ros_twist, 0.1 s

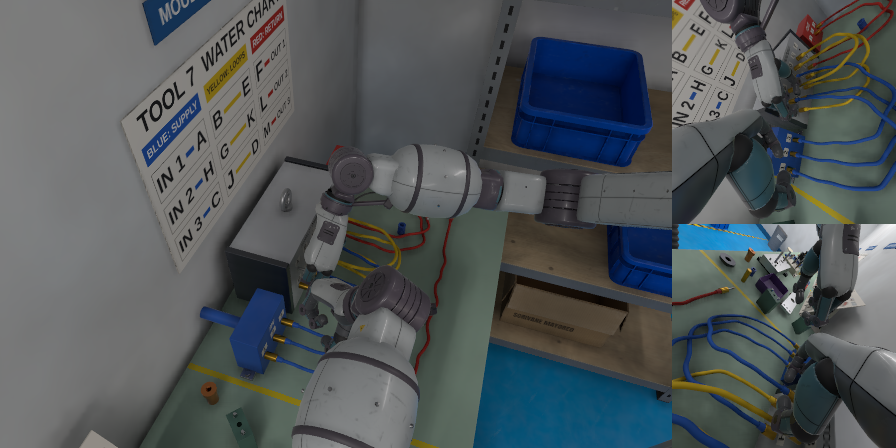R 684 -100 102, 27 0 -96, -22 97 -7, 13, tips 24 34 133, 26 80 135, 9 55 86. L 585 46 151, 20 35 -91, -87 50 0, 12, tips 24 -35 134, 26 -81 135, 8 -54 93. Base. Camera 299 428 961, 37 -58 -73, -85 -53 0

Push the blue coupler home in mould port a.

right_twist: {linear: {x: 0.000, y: 0.000, z: 0.000}, angular: {x: 0.00, y: 0.00, z: 0.00}}
right_gripper: {position: 0.011}
right_thumb: {thumb_x: 0.000, thumb_y: -0.013, thumb_z: -0.002}
right_index: {index_x: 0.002, index_y: -0.010, index_z: 0.001}
right_middle: {middle_x: 0.000, middle_y: -0.006, middle_z: 0.019}
left_twist: {linear: {x: 0.000, y: 0.000, z: 0.000}, angular: {x: 0.00, y: 0.00, z: 0.00}}
left_gripper: {position: 0.012}
left_thumb: {thumb_x: 0.000, thumb_y: 0.000, thumb_z: 0.000}
left_index: {index_x: 0.000, index_y: 0.000, index_z: 0.000}
left_middle: {middle_x: 0.000, middle_y: 0.000, middle_z: 0.000}
cmd_vel: {linear: {x: 0.000, y: 0.000}, angular: {z: 0.00}}
